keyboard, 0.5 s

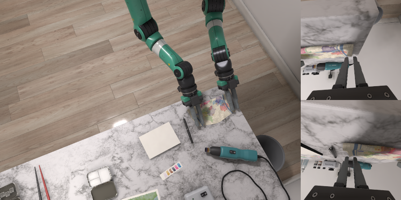R 212 966 244, 34 57 -75, 91 1 41, 14. L 372 965 316, 34 57 -75, 91 0 41, 14. Base. Camera 989, 0 94 34, 100 0 0

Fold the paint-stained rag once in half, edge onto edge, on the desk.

R> a62 r52 w56 k4 l2 z39 L> r51 w83 k5 l2 z41
